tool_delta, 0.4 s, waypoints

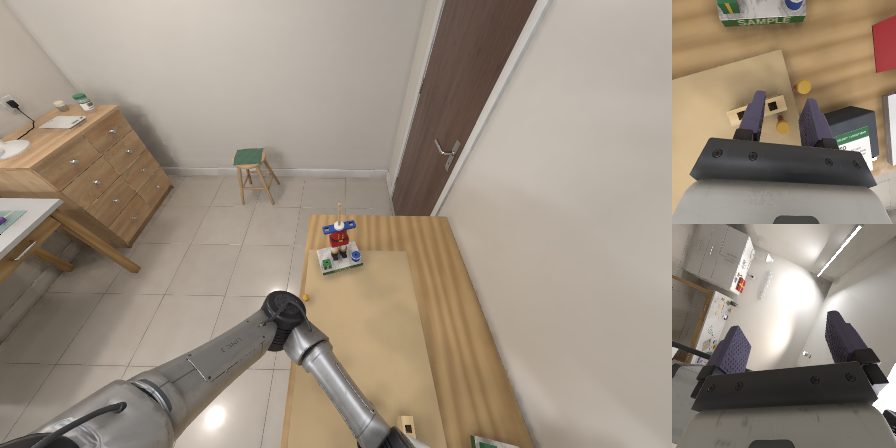R 83 -156 -465, -81 20 -56, 15 -84 -52, 94. L 183 670 -120, 49 84 -25, -44 -1 -90, 44. Base. Head 25 51. Camera 832, 0 78 63, 100 0 0

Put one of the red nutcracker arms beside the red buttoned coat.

R500500500501500500500 L526539531495498508500 B500500500
